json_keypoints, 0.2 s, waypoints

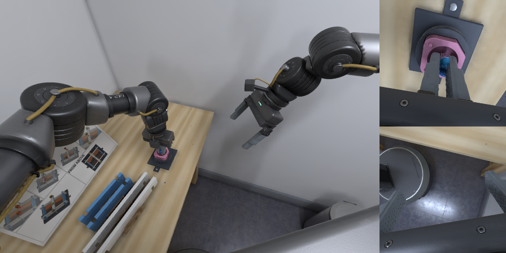R 435 -263 255, 6 50 -87, 99 -11 0, 110. L 559 -9 55, 1 0 -100, -54 -84 0, 10. Base. Head -14 49. Camera 126 -20 682, 64 -16 -75, -25 -97 0
{"right": {"points": [428.8, -322.7, 358.8, 370.9, -255.9, 254.8, 500.1, -269.9, 255.1]}, "left": {"points": [558.0, -8.6, 174.9, 550.8, -21.5, 54.9, 567.1, 3.9, 55.0]}, "base": [0.0, 0.0, 0.000], "head": [-0.251, 0.852]}

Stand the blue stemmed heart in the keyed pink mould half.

{"right": {"points": [428.8, -322.5, 358.8, 370.9, -255.7, 254.8, 500.1, -269.7, 255.1]}, "left": {"points": [558.6, -8.1, 174.4, 554.1, -16.8, 54.3, 565.1, 0.2, 54.4]}, "head": [-0.249, 0.851]}
